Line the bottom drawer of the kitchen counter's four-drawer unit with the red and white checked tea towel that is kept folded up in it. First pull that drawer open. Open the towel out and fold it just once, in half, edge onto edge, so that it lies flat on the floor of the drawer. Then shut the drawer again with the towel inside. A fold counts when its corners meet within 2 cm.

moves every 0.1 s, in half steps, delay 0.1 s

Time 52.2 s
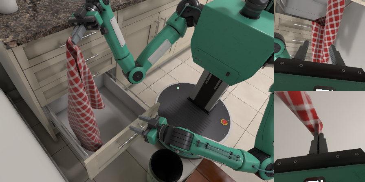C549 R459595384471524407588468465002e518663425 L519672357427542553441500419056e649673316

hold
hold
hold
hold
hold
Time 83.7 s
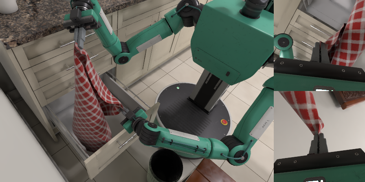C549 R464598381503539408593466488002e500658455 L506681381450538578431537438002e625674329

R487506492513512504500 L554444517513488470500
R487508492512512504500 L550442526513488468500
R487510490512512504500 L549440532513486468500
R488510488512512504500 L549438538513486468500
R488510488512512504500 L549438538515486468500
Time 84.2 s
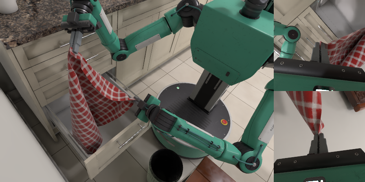C549 R460601378491550414592472474002e497655457 L520667387452543576453561436002e632671321

R488514488511512506500 L546438542516486466500
R490516488513512506500 L542440543514486466500
R490520486513510504500 L535442548513486468500
R492522485512510502500 L528444549513488470500
R494526485512506502500 L522448550513488470500
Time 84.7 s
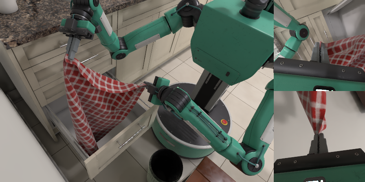C549 R457606375481559421590479463002e496653457 L530652399455547576482579441002e630667318

R499526484510502500500 L514450549513488470500
R499530484511500498500 L510454552513488470500
R501532482511500498500 L507456554513488472500
R503534482512500498500 L503456557513486472500
R503536480512498498500 L501454559513486472500
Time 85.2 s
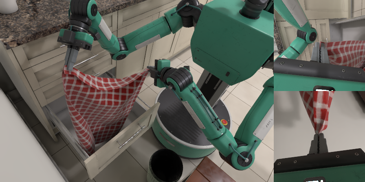C549 R456615370481567428589482459002e496652456 L532639412460550577511586450002e618662321

R503538480511498498500 L498456561511488471500
R503540480510500500500 L496458560511488471500
R503540480510500500500 L497458558513488472500
R503538480511500498500 L497456556512488474500
R505528485509500497500 L499464546509490479500
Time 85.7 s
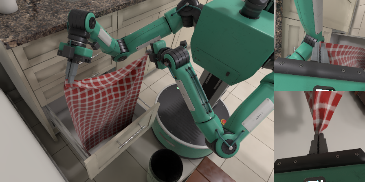C549 R456626365483574435590484458002e497654455 L531629428465551579539584462002e604656330

R504518490506500499500 L501476533507492485500
R503508494 L501486516
L501494504502498498500
hold
hold
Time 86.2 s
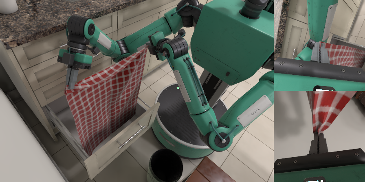C549 R456630363483576438589485458002e498654453 L530624434466551579548581468002e597653335

hold
hold
hold
hold
hold
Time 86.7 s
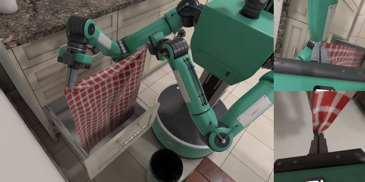C549 R456630363483576438589485458002e498654453 L530624434466551579548582468002e597653335

hold
hold
hold
hold
hold
